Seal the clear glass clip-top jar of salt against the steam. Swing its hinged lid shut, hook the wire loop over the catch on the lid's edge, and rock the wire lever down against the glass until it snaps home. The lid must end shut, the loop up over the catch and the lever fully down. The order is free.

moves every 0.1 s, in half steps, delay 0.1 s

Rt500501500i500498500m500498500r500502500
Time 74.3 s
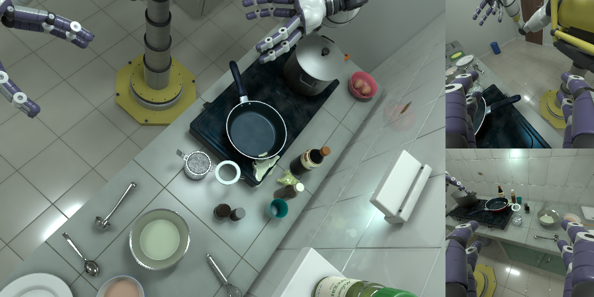C566 R431675361581550469461505408201t529384735i529616735m471616735r471384735e316738415 L575696440414547481489520597202t529617735i529383734m471383734r471617734e674747527

Rt500498498i500497500m500497500r500499498
Rt500510503i500485505m500484505r500500499
Rt500512504i500484505m500484505r500502500
Rt500512504i500486504m500484504r500504500
Rt500507501i500492501m500484503
Rt500505501i500495500m500484503r500504500
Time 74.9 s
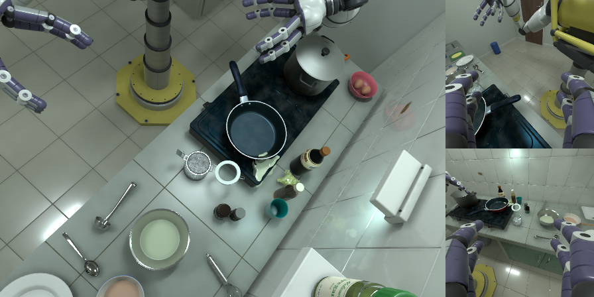C566 R431675361581550469461505408175t529397738i529598740m471595740r471388734e316738415 L575696440414547481489520597202t529617735i529383734m471383734r471617734e674747527

Rt500505500i500495500m500484502r500505500
Rt500507501i500494500m500484502r500505501
Rt500507500i500494500m500484501
Rt500507501i500494500m500484501
Rt500507500i500494500m500484500
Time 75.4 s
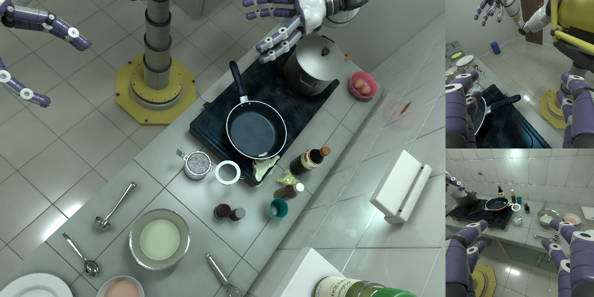C566 R431675361581550469461505408155t529407739i529589740m471569743r471394735e316738415 L575696440414547481489520597202t529617735i529383734m471383734r471617734e674747527

Rt500507500i500495500m500484500
Rt500506499i500495499m500484499
R512502495t500506499i500495499m500484498
R531504487t500506499i500495499m500484498
R554510479500498502500t500508499i500495499m500485498
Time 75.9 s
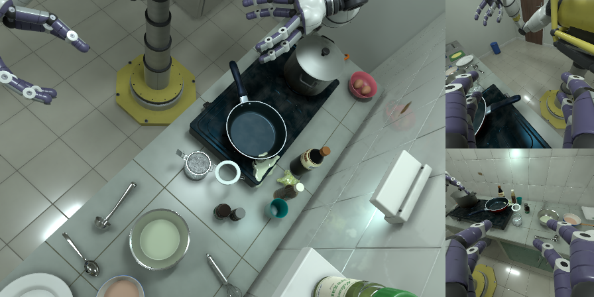C566 R434676360581550469462505408136t529419738i529580739m471544741r471394735e317737414 L575696440414547481489520597202t529617735i529383734m471383734r471617734e674747526

R574514471498496502500t500509499i500495499m500488497
R587520466t500509498i500495499
R595524461496496498500t500509498i500495499m500495498e546498455
R603528460496496498500t500508498i500495499m500495498e560512450
R603530458496496498500i500495499m500495498e566518452
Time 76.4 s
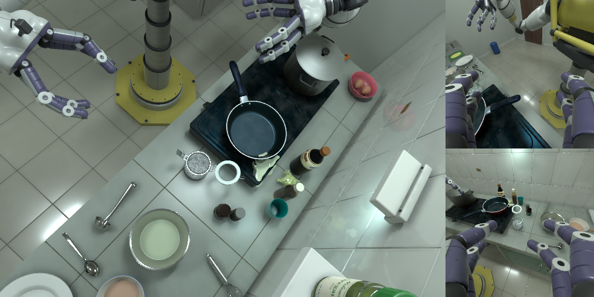C566 R457681351580553472465504406113t529433735i529572737m471531738r471394735e324732403 L575696440414547481489519598202t529617735i529383734m471383734r471617734e674747526

R599534461496496498500i500495498m500496497e568522455
R599536461i500495499m500497498e570524459
R599540461498498498500i500496499e573526463
R599540463496498500500m500499499e575526465
R599542463496498500500i500498499
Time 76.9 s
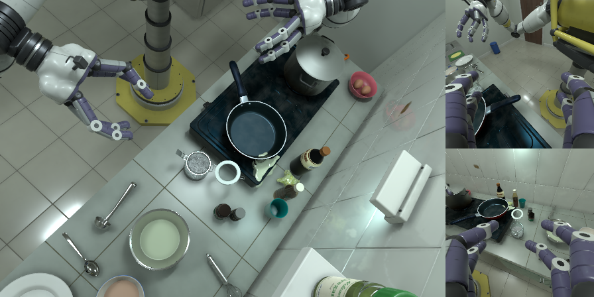C566 R483691341580554475469502405105t529435735i529566735m471526735r471394735e344735391 L575696440414547481489519598202t529617735i529383734m471383734r471617734e674747526

R597544461496498500500
R595546461496498498500
R597548463496498498500
R595550463498498500500
R593548463498498500500e575524485
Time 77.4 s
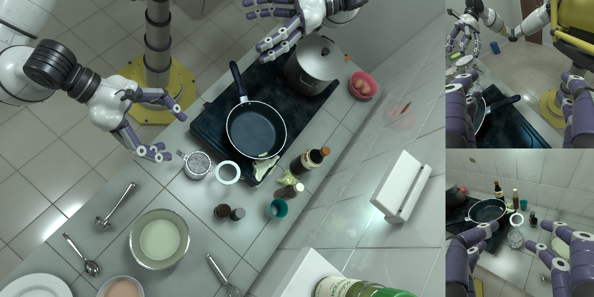C566 R508703331580555477473500404103t529435735i529564734m471526734r471394735e363740384 L575696440414547481489519597202t529617735i529383734m471383734r471617734e674747526

R595552461496498500500e577526489
R593554463496498500500
R591554463496500500500
R589554464496500500500
R589558464496500500500
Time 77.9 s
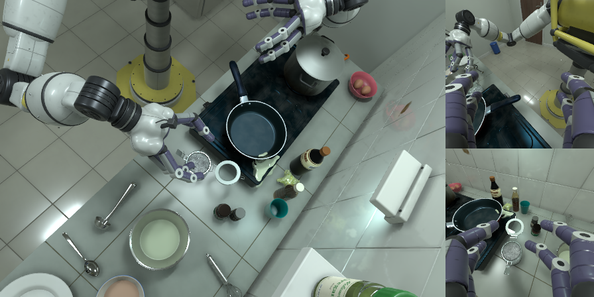C566 R532717322580557480477499403103t529435735i529564734m471526734r471394735e383743380 L575696440414547481489520597202t529617735i529383734m471383734r471617734e674747526

R591560463496498500500
R583556468e566518502
R574552471496500500500e561518504
R560546476
R546536480496502498500
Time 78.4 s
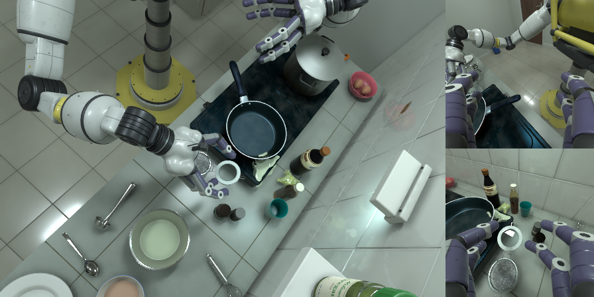C566 R553731314580558482480497402103t529435735i529564734m471526734r471394735e400746380 L575696440414547481489520597202t529617735i529383734m471383734r471617734e674747526

R533530487498500500500
R521520492
R512510495
R504504498
hold
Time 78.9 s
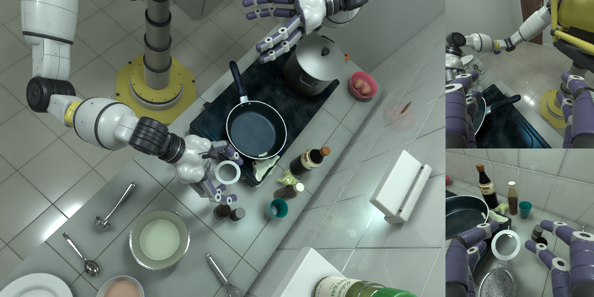C566 R558736312580558482480496402103t529435735i529564734m471526734r471394735e404746380 L575696440414547481489520597202t529617735i529383734m471383734r471617734e674747527

hold
R502502500
R506514501
R510528503
R514538503
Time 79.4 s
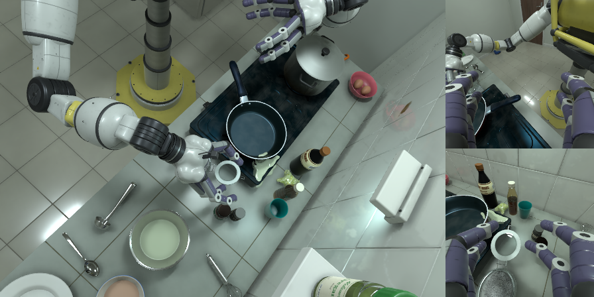C566 R559738312580558482480496402103t529435735i529564734m471526734r471394735e404747380 L575696440414547481489520597202t529617735i529383734m471383734r471617734e674747527

R518536502
R514528501
R510516499
R504508500
hold
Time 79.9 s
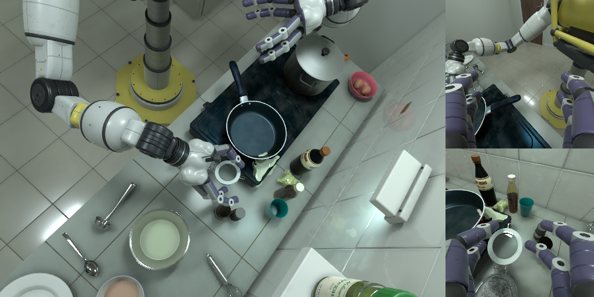C566 R562745312580557482480496402103t529435735i529564734m471526734r471394735e405750382 L575696440414547481489520597202t529617735i529383734m471383734r471617734e674747527

hold
hold
Rm500494501r500505500
hold
Rm500494501r500505500
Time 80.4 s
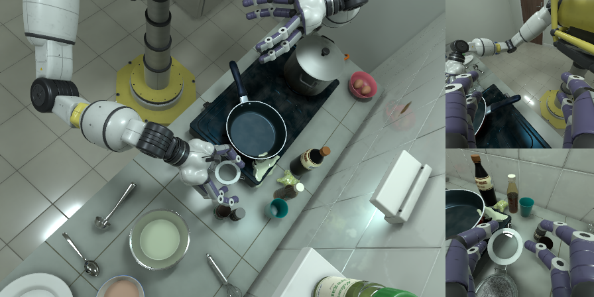C566 R562745312580557482480496402103t529435735i529564734m471522735r471398735e405750382 L575696440414547481489520597202t529617735i529383734m471383734r471617734e674747527

Rm500492499r500505500
Rm500493499r500505500
Rr500505500
R500500500m500492499r500504500
Rm500490498r500504500
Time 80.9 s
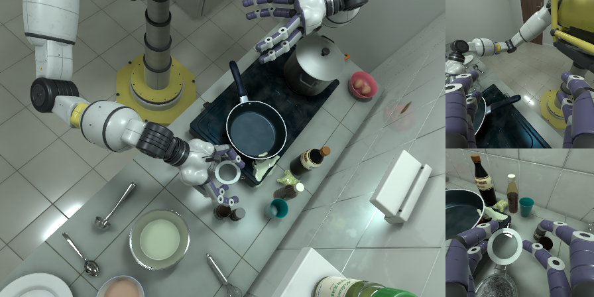C566 R562745312580557482480496402103t529435735i529564734m471516736r471404735e405750382 L575696440414547481489520597202t529617735i529383734m471383734r471617734e674747527

Rm500489497r500505499
Rm500489496
Rm500490495r500508500
Rm500492496r500512502
R498498500500502500500m500493496r500514502
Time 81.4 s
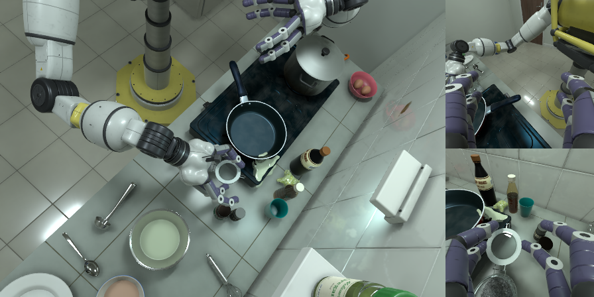C566 R562745312580557481480496402103t529435735i529564734m471513735r471403733e405750382 L575696440414547481489520597202t529617735i529383734m471383734r471617734e674747527

R496490502498502500500m500494496
R492480505494502501500e496502500
R487466507492504501500
R477460512490508501500
R463456517488510501500
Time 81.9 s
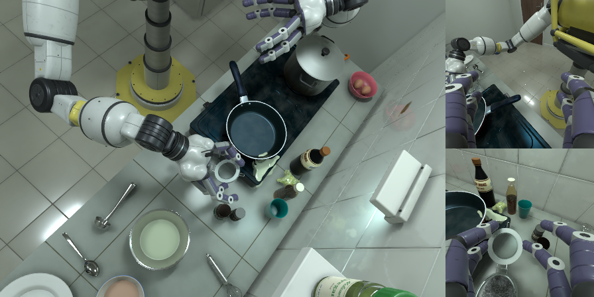C566 R560739313579556475476490403103t529435735i529564734m471516735r471406734e403750382 L575696440414547481489520597202t529617735i529383734m471383734r471617734e674747527

R452458523490514501500
R442470526494516501500
R438486526498518500500e455518514
R436504526502518498500e454528522
R438520522506516497500e452532527
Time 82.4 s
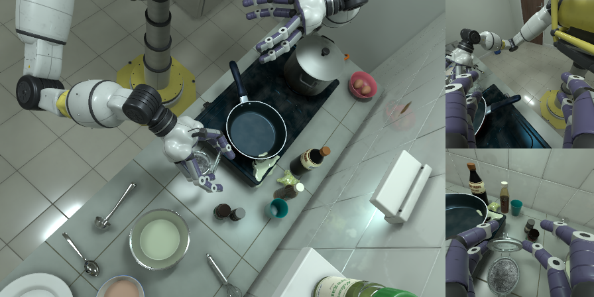C566 R544732319574553459461485409103t529435735i529564734m471516735r471406734e390754385 L575696440414547480489520597202t529617735i529383734m471383734r471617734e674747527

R443534517510514495500
R451544515511512493500
R465546509511508493500
R476544504512504495500
R486536501510502497500
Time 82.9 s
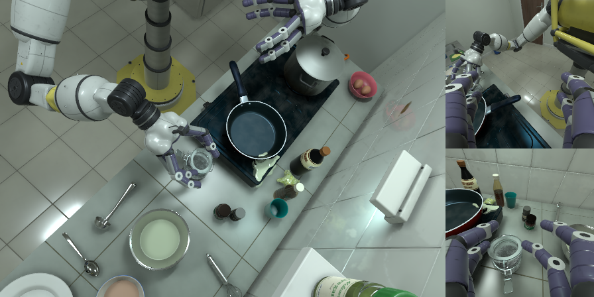C566 R533742322573553457451496413103t529435735i529564734m471516735r471406734e379763393 L575696440414547480489520597202t529617735i529383734m471383734r471617734e674747527

R494528501508500497500
R496518500
R498514500504500500500
hold
hold
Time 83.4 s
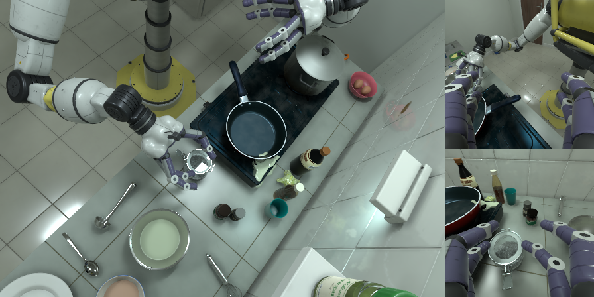C566 R532746322574553458451500413103t529435735i529564734m471516735r471406734e378765396 L575696440414547481489520597202t529617735i529383734m471383734r471617734e674747526

R500504500500500500500
hold
hold
Rt500483500m500507500r500495500
Rt500480499m500506499r500494500
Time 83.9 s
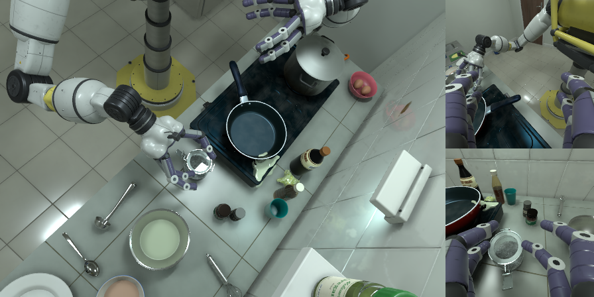C566 R532747322574553458451501413107t529431735i529564734m471517735r471406734e377765396 L575696440414547481489520597202t529617735i529383734m471383734r471617734e674747526

Rt500482499m500506499r500494500
Rt500488500m500507500r500495500
Rt500492500m500505500r500496500
Rt500493501m500503501r500497501
Rt500493500
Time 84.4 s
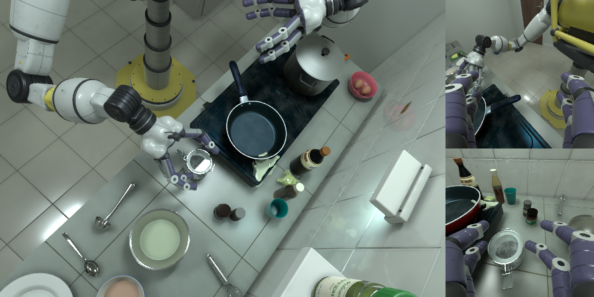C566 R532747322574553458451500413131t529408735i529564734m471526734r471397734e377765396 L575696440414547481489520597202t529617735i529383734m471383734r471617734e674747526

Rt500493500r500499500
Rt500493500
Rt500493500
Rt500494500
Rt500493500
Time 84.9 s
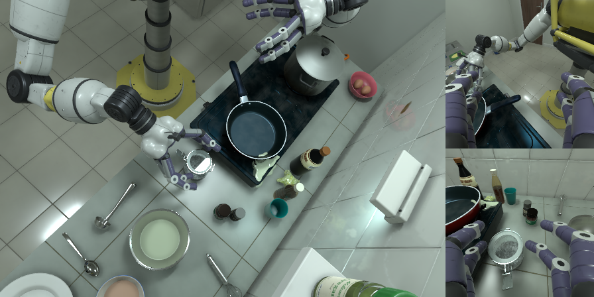C566 R532747322574553458451500413142t529396735i529564734m471526735r471396734e377765396 L575696440414547481489520597202t529617735i529383734m471383734r471617734e674747526

R500498500498498500500t500493499
R506482499494486501500
R508468497490474499500e487476485
R490460497488466497500e466468485
R468466497488464497500e449468493
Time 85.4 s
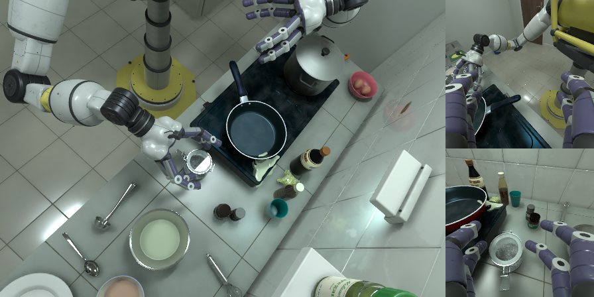C566 R533742322580550467465494407149t529389734i529564734m471526735r471396734e374761393 L575696440414547481489520597202t529617735i529383734m471383734r471617734e674747527

R451468493486464497500
R449472489487464495500
R454480484487464495500
R464484479488464497500
R480490482488464497500
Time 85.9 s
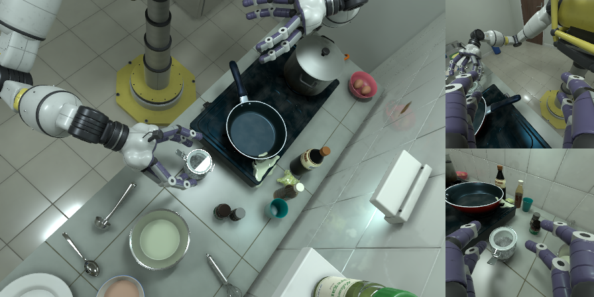C566 R522735320588545488496482402149t529389734i529565734m471526735r471396734e364753392 L575696440414547480489520597202t529617735i529383734m471383734r471617734e674747527

R493494485488468497500
R499498492494480499500
R502502498498492500500
R500500500
R500500500500502500500
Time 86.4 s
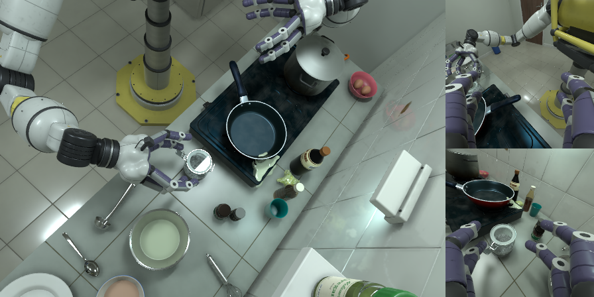C566 R521734319590544500512476404149t529389734i529565734m471526735r471396734e367751389 L575696440414547481489520597202t529617735i529383734m471383734r471617734e674747527

R500504498
R499520494506504499500
R499536490510504501500
R499544492
R499540494r500500501
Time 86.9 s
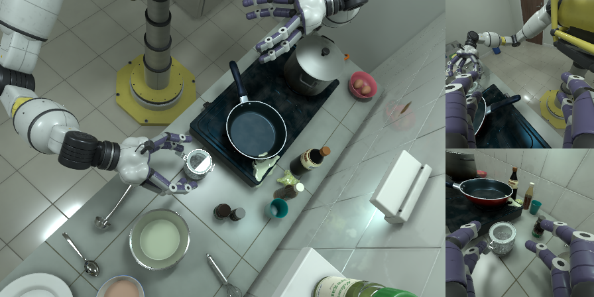C566 R521740317590544500510481402149t529389734i529565734m471526735r471396734e367753390 L575696440414547481489520597202t529617735i529383734m471383734r471617734e674747527

R500534498
R500528500r500501501
R500522500
R500518500r500502500
R498518500
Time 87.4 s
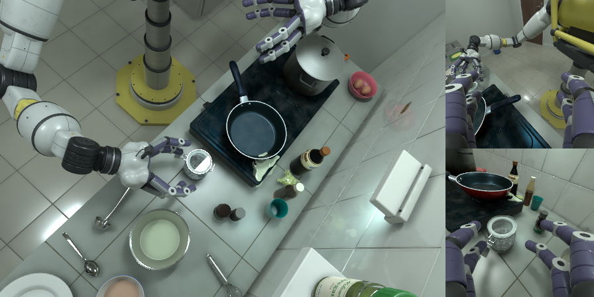C566 R521747317590544500510481402149t529389734i529565734m471526735r471396735e367756392 L575696440414547481489520597202t529617735i529383734m471383734r471617734e674747527

R494516501r500500499
R482514502
R468512501r500499500
R461516494
R465520487e487510511
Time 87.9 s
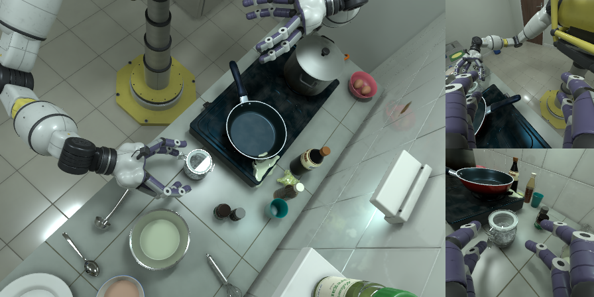C566 R515751317590544500509481402149t529389734i529565734m471526735r471396734e362757395 L575696440414547481489520597202t529617735i529383734m471383734r471617734e674747527

R478520482e499510506
R492516481e506504499
R506508483
R517504490
R522502494
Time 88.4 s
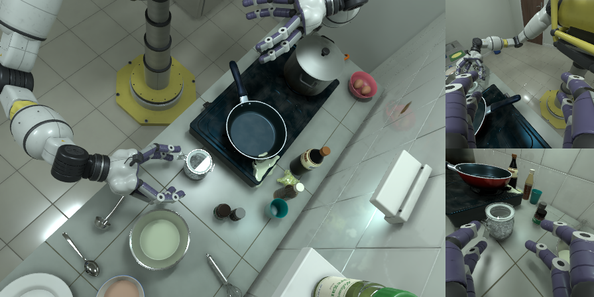C566 R513754313590544501510481402149t529389734i529565734m471526735r471396735e364758395 L575696440414547481489520597202t529617735i529383734m471383734r471617734e674747526

R518502496
R514502497
R510502499
hold
hold
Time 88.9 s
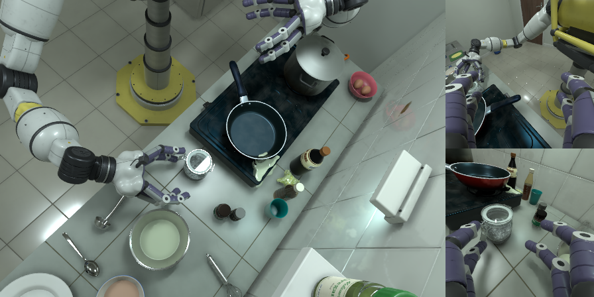C566 R517755312590544500510481402149t529389734i529565734m471526735r471396735e367758394 L575696440414547481489520597202t529617735i529383734m471383734r471617734e674747526

hold
R504500500
R510500501
R512500501t500499500
R510502501t500496500
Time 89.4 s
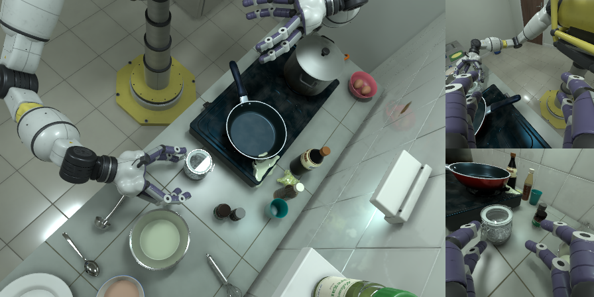C566 R518755312590544500510481402150t529389734i529565734m471526735r471396735e368758394 L575696440414547481489520597202t529617735i529383734m471383734r471617734e674747526

R509502507t500496500
R509502515
R512502517t500502500
R513502515t500504500
R513502509
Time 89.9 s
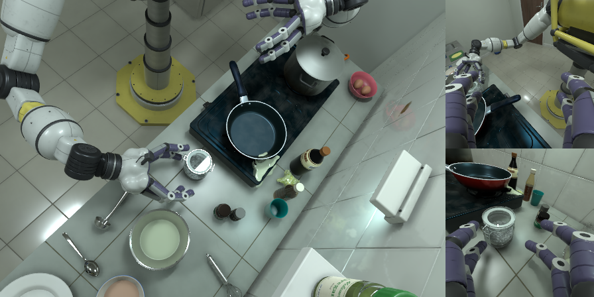C566 R521755315590544500509481402151t529387734i529565734m471526735r471396735e368759394 L575696440414547481489520597202t529617735i529383734m471383734r471617734e674747526

R510500503
hold
R502500500
hold
hold
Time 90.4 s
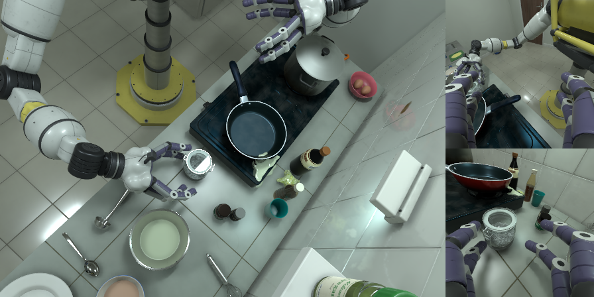C566 R522756316590544500510481402150t529389734i529565734m471526735r471396735e369759394 L575696440414547481489520597202t529617735i529383734m471383734r471617734e674747526

R488496503
R473490509r500501500
R449476515
R433462516
R425444517
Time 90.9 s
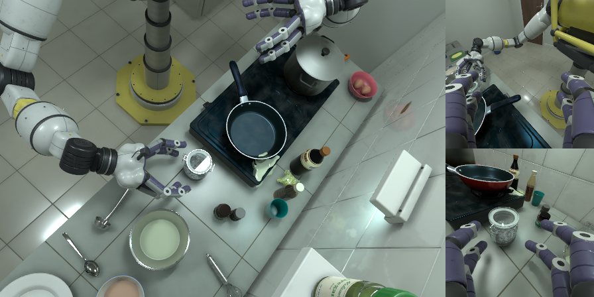C566 R513751318590544499508481402150t529389734i529565734m471526735r471397735e360758396 L575696440414547480489520597202t529617735i529383734m471383734r471617734e674747527

R427430517r500499500
R437426516
R447424511
R465440509
R476456504
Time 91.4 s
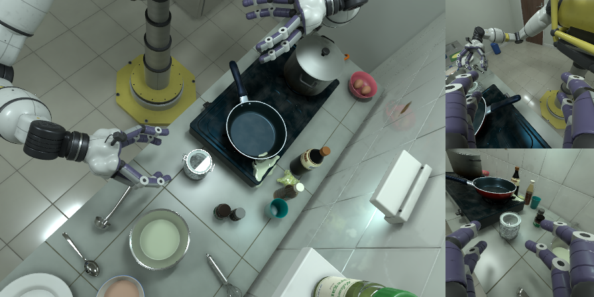C566 R498733322590544499508480402150t529389734i529565734m471526735r471396735e348750397 L575696440414547480489520597202t529617735i529383734m471383734r471617734e674747527

R490476505
hold
R500500500
hold
hold
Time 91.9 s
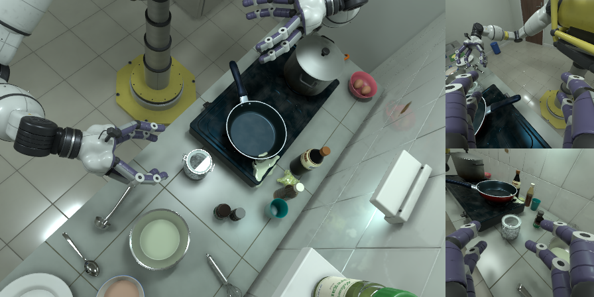C566 R496730322590544500509481402150t529389734i529565734m471526735r471396735e347748396 L575696440414547481489520597202t529617735i529383734m471383734r471617734e674747526

hold
hold
hold
hold
hold
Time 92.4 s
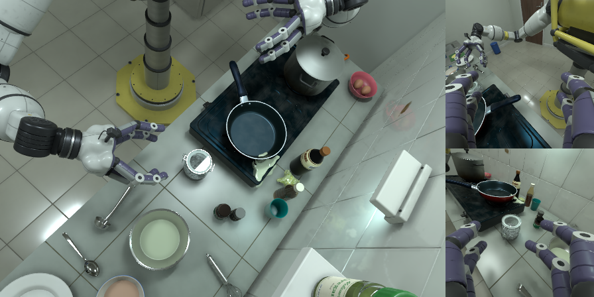C566 R496730322590544500509481402150t529389734i529565734m471526735r471396735e347748396 L575696440414547481489520597202t529617735i529383734m471383734r471617734e674747526

hold
hold
hold
hold
hold
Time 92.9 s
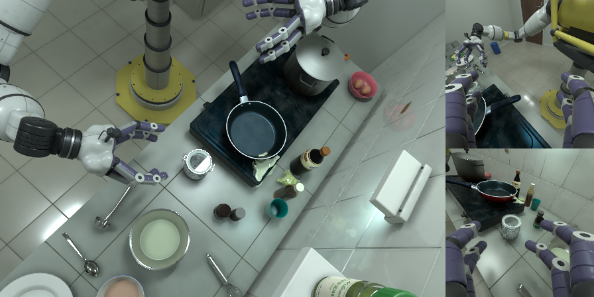C566 R496730322590544500509481402150t529389734i529565734m471526735r471396735e347748396 L575696440414547481489520597202t529617735i529383734m471383734r471617734e674747526

hold
hold
hold
hold
hold
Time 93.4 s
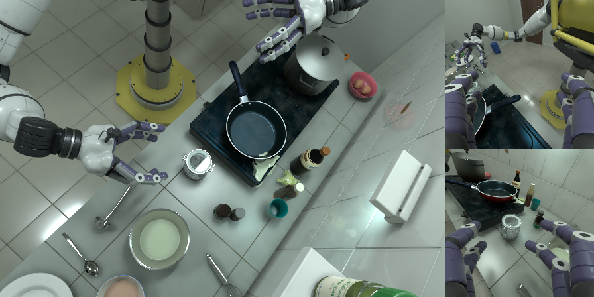C566 R496730322590544500509481402150t529389734i529565734m471526735r471396735e347748396 L575696440414547481489520597202t529617735i529383734m471383734r471617734e674747526

done
